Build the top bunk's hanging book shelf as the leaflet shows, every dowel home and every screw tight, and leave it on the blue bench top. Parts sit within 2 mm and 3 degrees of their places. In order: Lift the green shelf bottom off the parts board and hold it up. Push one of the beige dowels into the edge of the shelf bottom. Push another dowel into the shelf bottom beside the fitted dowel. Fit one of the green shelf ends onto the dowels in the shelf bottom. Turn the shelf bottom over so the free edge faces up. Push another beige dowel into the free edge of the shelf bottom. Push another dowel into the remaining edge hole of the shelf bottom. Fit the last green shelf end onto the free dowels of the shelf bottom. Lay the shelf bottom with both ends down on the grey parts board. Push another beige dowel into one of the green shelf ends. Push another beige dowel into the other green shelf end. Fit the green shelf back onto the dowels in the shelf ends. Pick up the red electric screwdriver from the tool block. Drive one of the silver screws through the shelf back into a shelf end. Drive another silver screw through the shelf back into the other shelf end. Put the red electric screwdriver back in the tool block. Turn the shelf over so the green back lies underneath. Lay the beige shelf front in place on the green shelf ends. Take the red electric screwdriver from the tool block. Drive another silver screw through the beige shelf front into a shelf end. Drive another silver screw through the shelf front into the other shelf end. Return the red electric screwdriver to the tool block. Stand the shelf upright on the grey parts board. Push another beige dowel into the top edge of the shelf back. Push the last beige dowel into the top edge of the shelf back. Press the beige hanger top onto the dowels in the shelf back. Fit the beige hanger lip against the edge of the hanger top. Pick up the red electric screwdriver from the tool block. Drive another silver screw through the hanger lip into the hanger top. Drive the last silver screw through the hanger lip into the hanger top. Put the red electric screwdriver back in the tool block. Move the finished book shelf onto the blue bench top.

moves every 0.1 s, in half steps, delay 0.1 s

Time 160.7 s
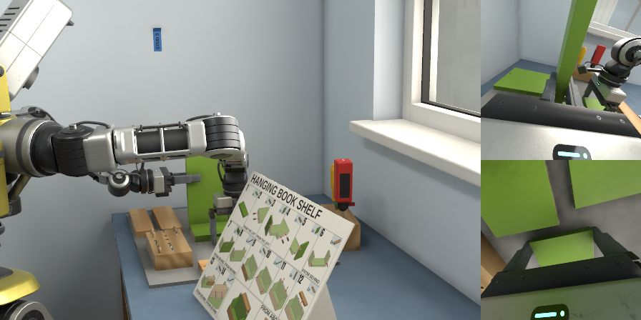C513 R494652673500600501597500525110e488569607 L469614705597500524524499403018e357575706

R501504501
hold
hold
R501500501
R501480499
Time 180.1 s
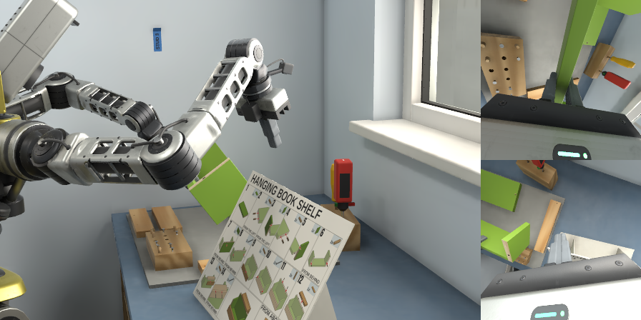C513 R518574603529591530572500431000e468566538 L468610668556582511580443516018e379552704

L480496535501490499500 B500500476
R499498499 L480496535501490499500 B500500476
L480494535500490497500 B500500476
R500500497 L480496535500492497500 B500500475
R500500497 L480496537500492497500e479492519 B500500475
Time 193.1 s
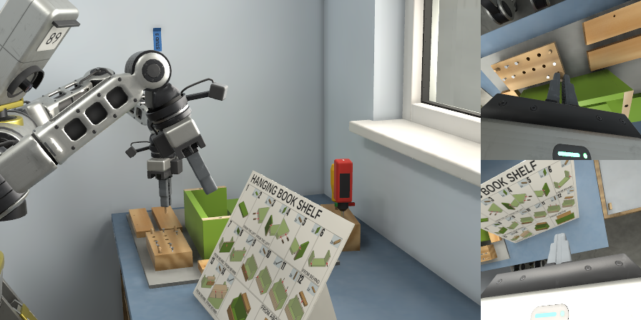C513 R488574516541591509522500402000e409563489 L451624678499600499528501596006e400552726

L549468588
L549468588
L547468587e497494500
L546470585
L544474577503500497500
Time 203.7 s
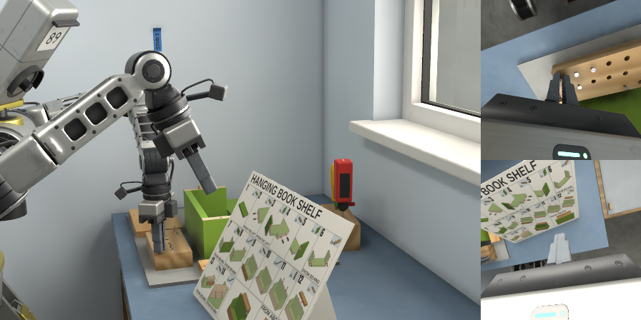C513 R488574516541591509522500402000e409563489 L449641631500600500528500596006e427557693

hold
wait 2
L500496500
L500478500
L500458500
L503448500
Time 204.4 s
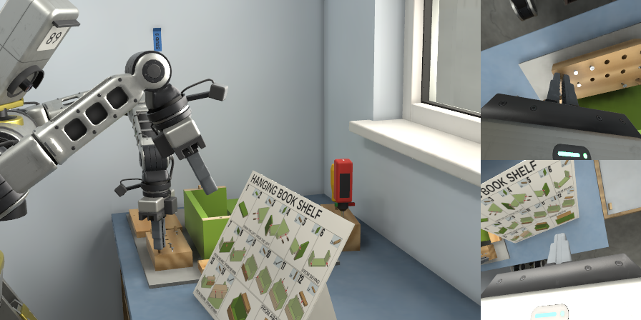C513 R488574516541591509522500402000e409563489 L449637631500600500528500596006e426555694

L504442502
L513426502e487462504
L524416505e486460502
L550426513e492474497
L574446521
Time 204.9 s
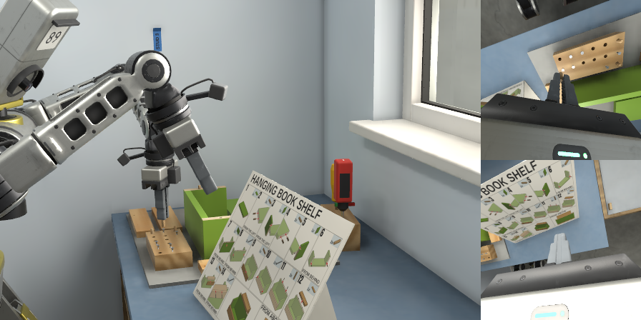C513 R488574516541591509522500402000e409563489 L455618633500600500528500596006e423547695

L592470526
L599488528
L601494527
L594498525e522518456
L566512518
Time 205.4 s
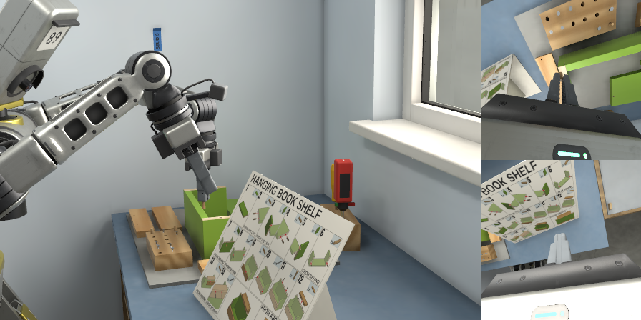C513 R488574516541591509522500402000e409563489 L480613640499600500528501596006e427551687

L536524510
L514520503
L504506502501502499500
L500500500
hold
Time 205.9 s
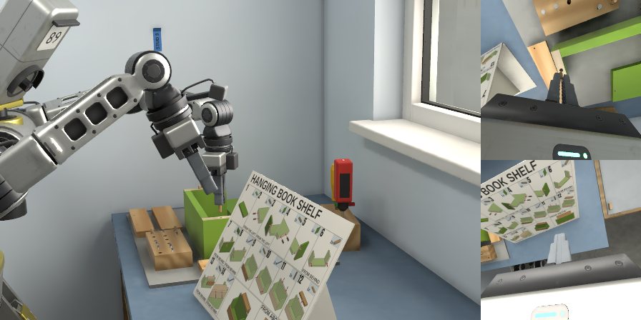C513 R488574516541591509522500402000e409563489 L485616641500600500529500596006e429554685

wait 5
L500502500
L499502501
hold
L500500500
hold
L500502500
L499510501499500499500
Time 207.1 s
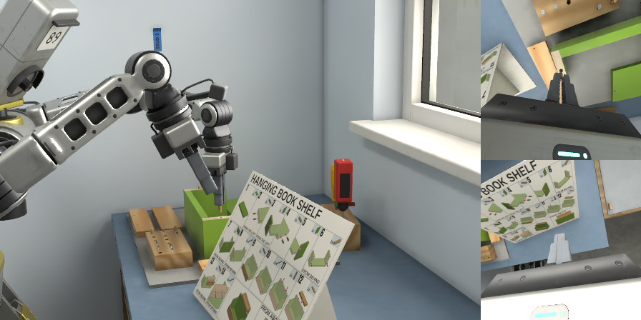C513 R488574516541591509522500402000e409563489 L485616641500600500528500596006e429554685

L499516501
L499516501
L501514501
L501514501
L500514500
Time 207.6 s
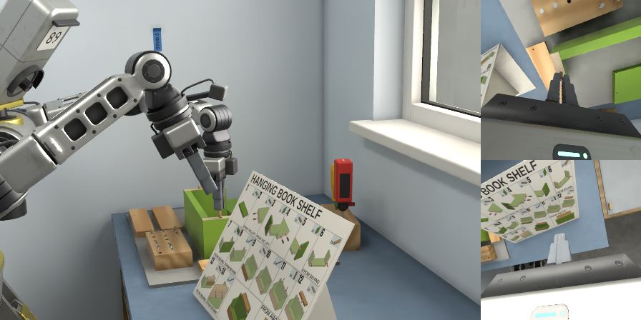C513 R488574516541591509522500402000e409563489 L485620642500600500528500596006e429556686

L500516500
L500522500
L500518500
L500514500500500500514
L499508501500500500508
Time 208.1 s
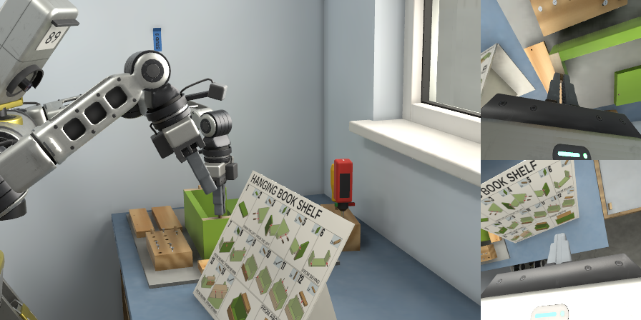C513 R488574516541591509522500402000e409563489 L485623642501600500528500596006e429558686

hold
hold
hold
hold
L501496499
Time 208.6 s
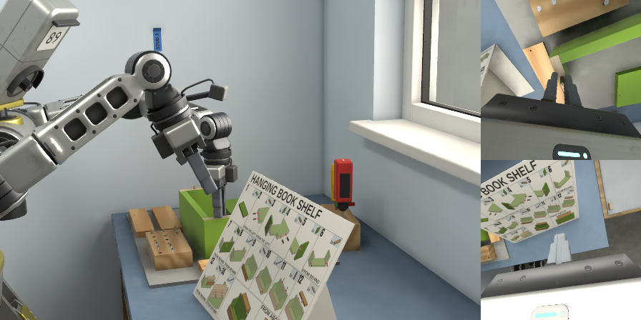C513 R488574516541591509522500402000e409563489 L485624642501600500528500596014e429558686

L501486499
L500476500
L500472500
L497474500
L499484499
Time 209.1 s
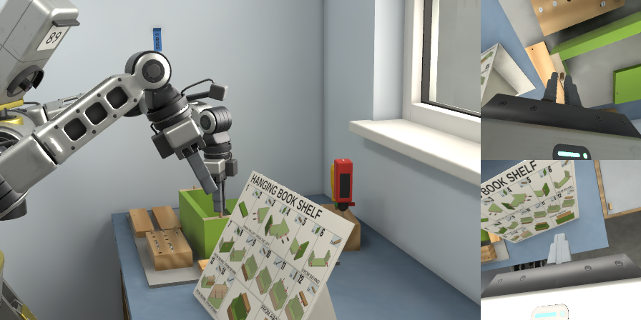C513 R488574516541591509522500402000e409563489 L485619642501600500528500596014e429555686

hold
hold
L501500501500500500486
hold
hold
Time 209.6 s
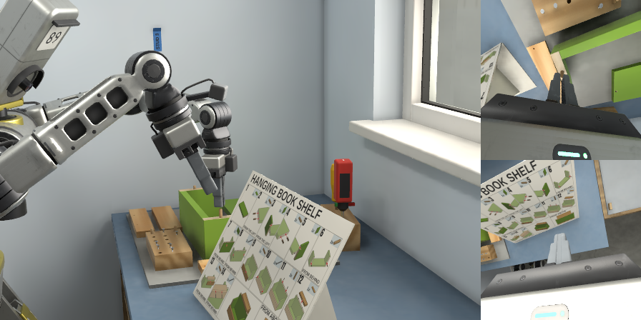C513 R488574516541591509522500402000e409563489 L485618642501600500528500596000e428555686

hold
hold
hold
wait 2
L500502500
L497512500
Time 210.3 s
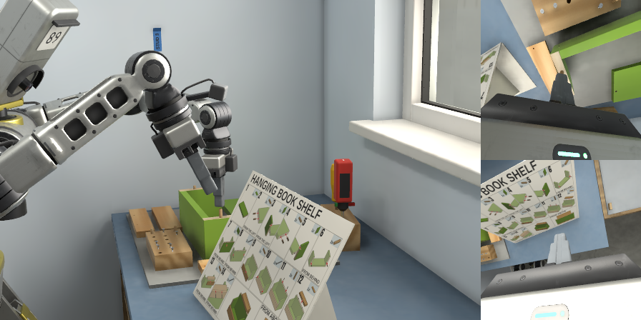C513 R488574516541591509522500402000e409563489 L485618642501600500528500596000e428555686

L497522500
L497528500e503504497
L497530500e503510500
L496542501500500503500e504520502
L494550503e504522502
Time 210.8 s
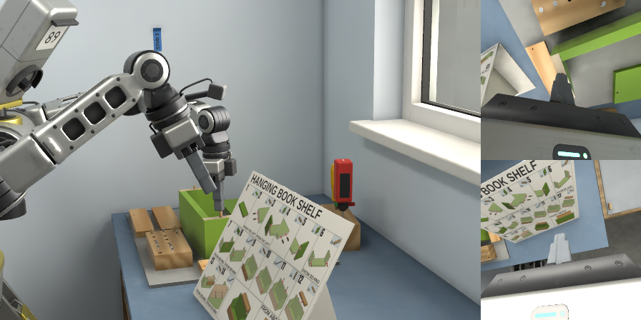C513 R488574516541591509522500402000e409563489 L485621641502600499528500596000e429556687

L493556504
L494560503
L494558503
L493554501
L496542501
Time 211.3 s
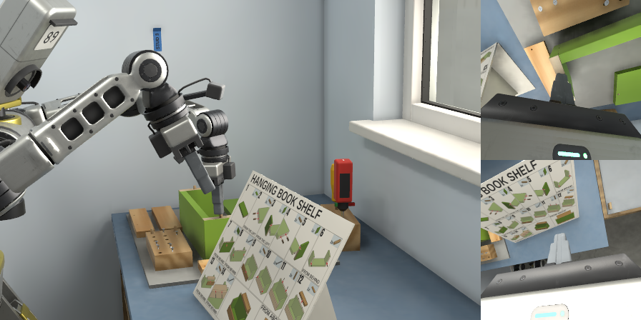C513 R487574516541591509522500402000e409563489 L484622642504600499528500596000e428557688

L499530499
L501518499
L504508499
hold
L501506499
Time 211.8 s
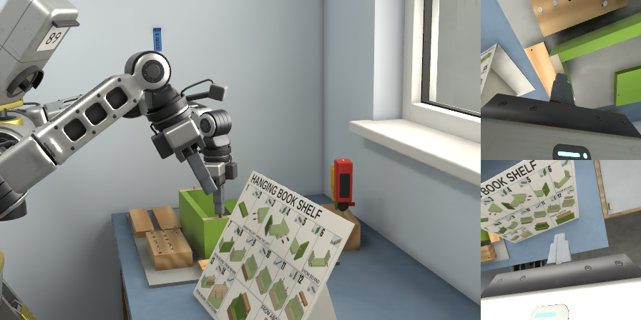C513 R488574516541591509522500402000e409563489 L485622642501600499528500596000e429557686

hold
hold
hold
hold
hold
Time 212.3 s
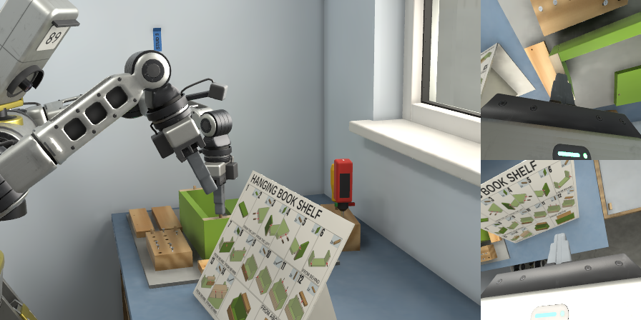C513 R488574516541591509522500402000e409563489 L485622641501600499528501596000e429557686

hold
hold
hold
hold
hold
L502484509500498500500
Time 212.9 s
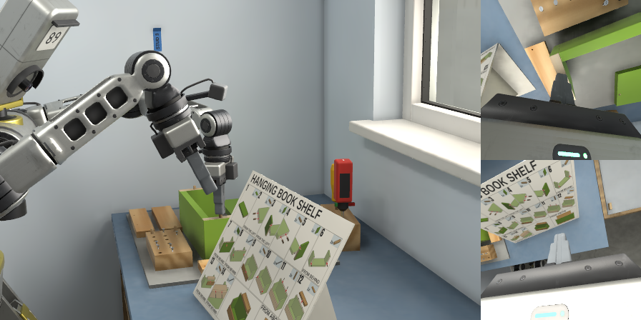C513 R488574516541591509522500402000e409563489 L485622641501600499528501596000e429557686

L508468517500496497540
L524482546500488489540
L538510577501482483540e484494542
L546526594499478479533e484506550
L547528595498478477500e484514550
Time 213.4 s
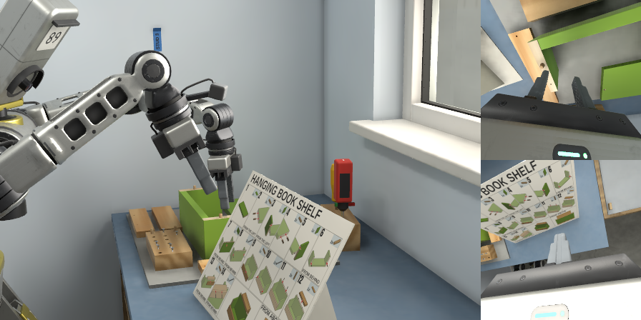C513 R488574516541591509522500402000e409563489 L492621656512599500516498599070e426556695

L546530594499476479500e483516543
L546528594499476479500
L546528594499478479500
L546528597501478477500
L544528595501476477500
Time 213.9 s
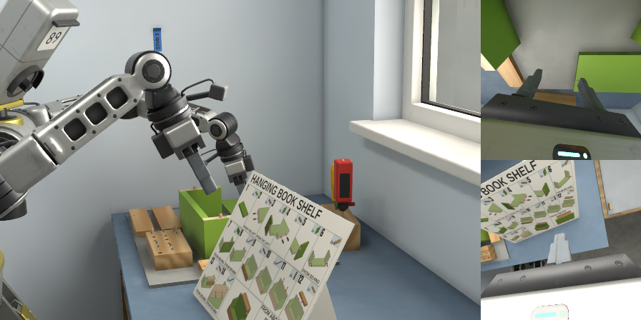C513 R488574516541591509522500402000e409563489 L505629682531595504494497600070e422562705

L546528594499476479500
L544528590499478479500e500528508
L539528584501480480500e497526506
L525534553501488486500e501528501
L510540523500494494500e506526495
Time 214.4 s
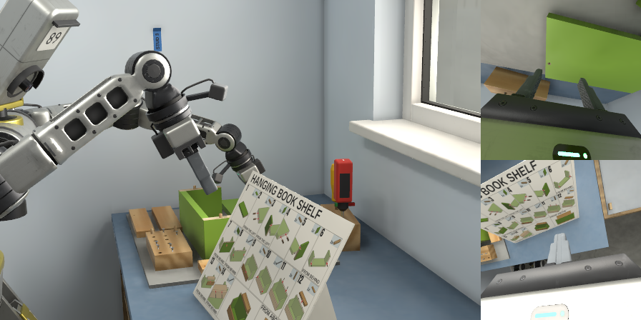C513 R488574516541591509522500402000e409563489 L515638704545589511475500597070e421570707

L504526504
hold
L500500500
hold
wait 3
L496516498
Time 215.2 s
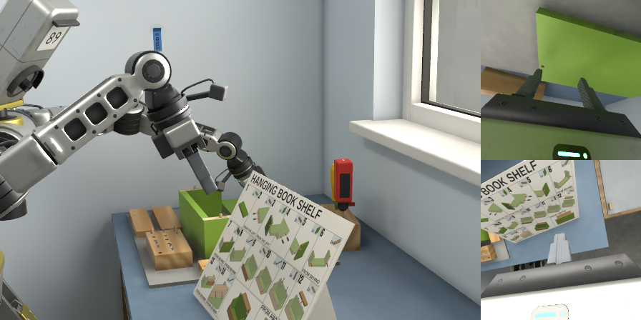C513 R488574516541591509522500402000e409563489 L515641704545588512474500597070e422572706

L492532497
L492534500
L494526500
L497522500
L499520499
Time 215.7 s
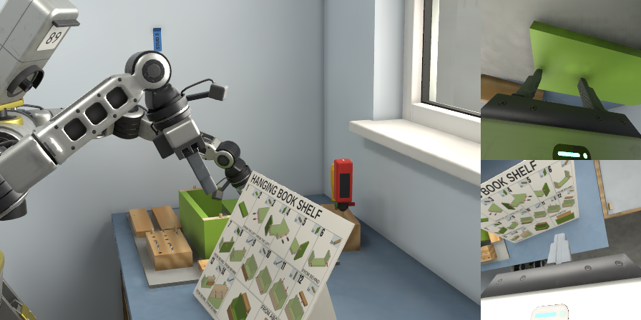C513 R488574516541591509522500402000e409563489 L514647704546588512474500597070e421575707

L499522499
L499522496
L499522479
L502522460499498501500
L501522445500496503500
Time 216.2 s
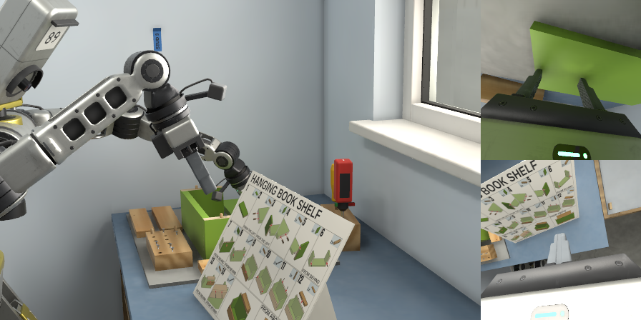C513 R488574516541591509522500402000e409563489 L514647701547587513473500596070e422574706

L500522443
L500522443498498504500e518504470
L499522449e517504471
L497522464e509502481
L496520484
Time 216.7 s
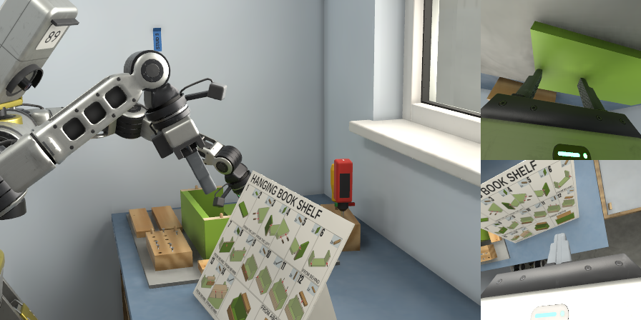C513 R488574516541591509522500402000e409563489 L515647690547587514471500596070e425573700

L494504497
L493482498
L493452498
L487428495499500501500
L465426483498502507500
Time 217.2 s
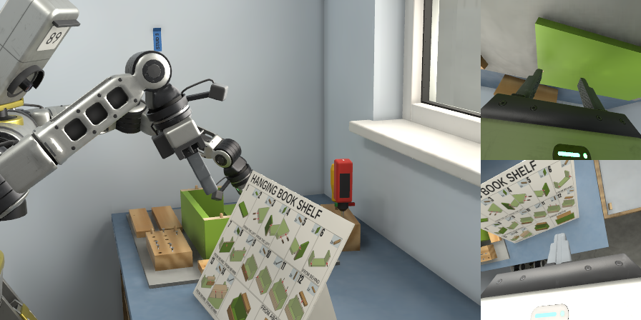C513 R488574516541591509522500402000e409563489 L513638689545588513471500596070e423567703

L442430472497502511500e475438529
L431432466495502513500e469436528
L426434464497502514500
L426436464497502514500
L428434463497504514500
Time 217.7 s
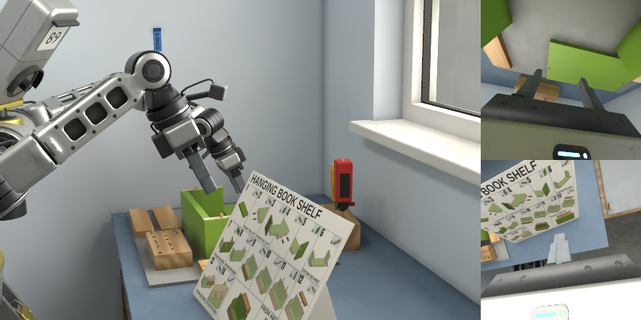C513 R488574516541591509522500402000e409563489 L496620681536593510473500596070e415552711

L428434463497504514500
L425434463497502514500e471456510
L425434463497502514500e471456507
L426434464497502514500e473460503
L428434463497502514500e474464502
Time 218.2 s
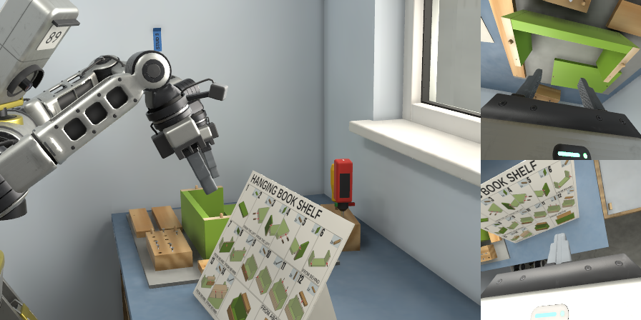C513 R488574516541591509522500402000e409563489 L476602671525597506476500597070e407541714

L432436465497502514500e476468500
L443448471497502511500e480474499
L457464480497502508500
L476480489
L493494495500500503500
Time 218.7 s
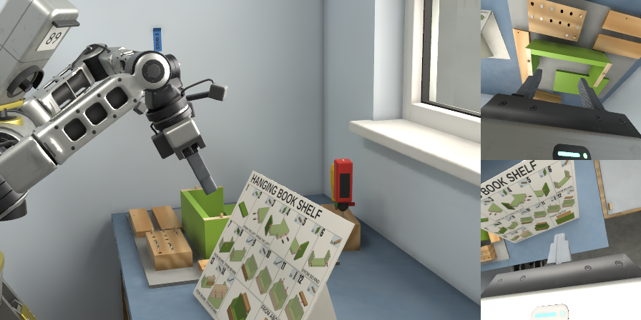C513 R488574516541591509522500402000e409563489 L463589664518598503478501598070e403535714

hold
hold
B500500501
B500500510
B500500526
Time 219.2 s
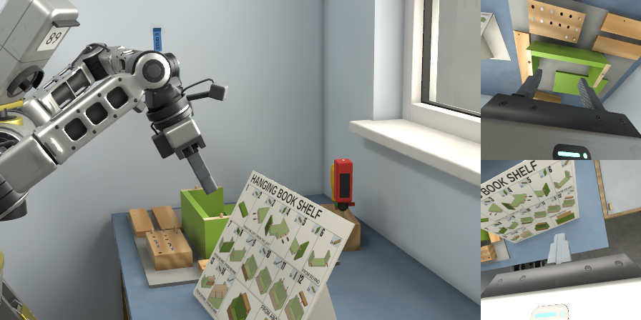C513 R489574517541591510523500403000e410563490 L462590665517598504477500597070e402535714

L500500503 B500500543
R501500504 B500500556
B500500562
R501500501 B500500562
B500500555
